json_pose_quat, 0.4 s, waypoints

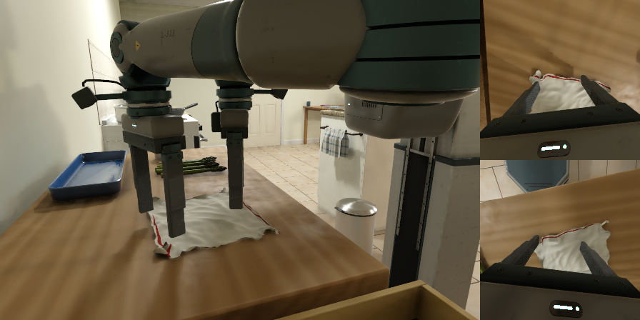R 490 201 34, 0 0 -100, 13 99 0, 107. L 629 294 33, -1 0 -100, 56 -83 0, 107. Base. Camera 539 742 235, -10 -96 -24, -99 11 -2
{"right": {"position": [0.490, 0.201, 0.034], "rotation": [0.001, -0.065, -0.998, 0.001], "gripper": 0.107}, "left": {"position": [0.629, 0.294, 0.033], "rotation": [0.000, -0.957, -0.291, 0.004], "gripper": 0.107}, "base": [0.000, 0.000, 0.000]}

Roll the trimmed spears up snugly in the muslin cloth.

{"right": {"position": [0.507, 0.175, 0.037], "rotation": [0.001, -0.214, -0.977, 0.001], "gripper": 0.101}, "left": {"position": [0.612, 0.323, 0.037], "rotation": [0.002, -0.911, -0.412, 0.005], "gripper": 0.101}}
